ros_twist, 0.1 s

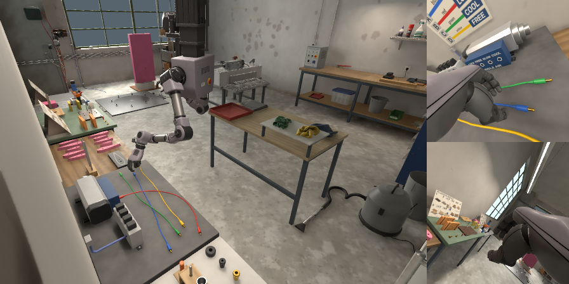R 538 -275 385, 66 -1 -75, 75 1 66, 37, tips 15 21 125, 23 73 125, 5 73 125, -11 40 66, -27 38 59. L 205 475 80, 6 1 -100, 8 -100 0, 37, tips 15 -21 124, 23 -73 125, 5 -73 125, -11 -40 66, -27 -38 59. Base. Camera -829 1405 989, 38 -79 -48, -90 -44 1

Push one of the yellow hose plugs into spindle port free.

right_twist: {linear: {x: 0.000, y: 0.000, z: 0.000}, angular: {x: 0.00, y: 0.00, z: 0.00}}
right_gripper: {position: 0.037}
right_thumb: {thumb_x: 0.000, thumb_y: 0.000, thumb_z: 0.000}
right_index: {index_x: 0.000, index_y: 0.000, index_z: 0.000}
right_middle: {middle_x: 0.000, middle_y: 0.000, middle_z: 0.000}
right_ring: {ring_x: 0.000, ring_y: 0.000, ring_z: 0.000}
right_little: {little_x: 0.000, little_y: 0.000, little_z: 0.000}
left_twist: {linear: {x: 0.123, y: -0.179, z: -0.033}, angular: {x: -0.03, y: 0.01, z: -0.96}}
left_gripper: {position: 0.037}
left_thumb: {thumb_x: 0.000, thumb_y: 0.000, thumb_z: 0.000}
left_index: {index_x: 0.000, index_y: 0.000, index_z: 0.000}
left_middle: {middle_x: 0.000, middle_y: 0.000, middle_z: 0.000}
left_ring: {ring_x: 0.000, ring_y: 0.000, ring_z: 0.000}
left_little: {little_x: 0.000, little_y: 0.000, little_z: 0.000}
cmd_vel: {linear: {x: 0.000, y: 0.000}, angular: {z: 0.00}}
